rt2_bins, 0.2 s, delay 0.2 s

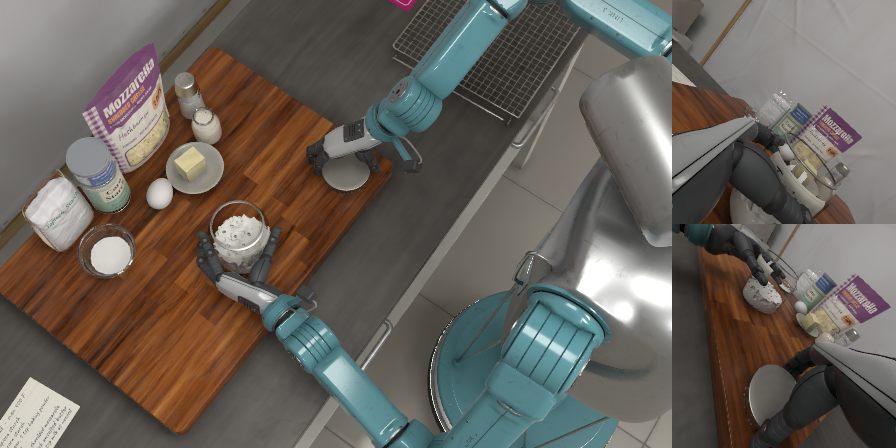R 508 68 55, 0 0 -100, 82 58 0, 89, tips 15 -8 124, 21 97 126, 4 95 125. L 565 298 111, 67 -74 -8, -74 -67 0, 96, tips 15 19 120, 21 -103 125, 4 -97 127. Camera 142 612 1395, 22 -31 -93, -81 -58 0

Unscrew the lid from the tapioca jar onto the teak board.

0 128 128 128 128 128 128 0 128 128 128 128 128 128 128 128 128 128 128 128 128 128 128 0 128 126 129 128 131 131 128 128 128
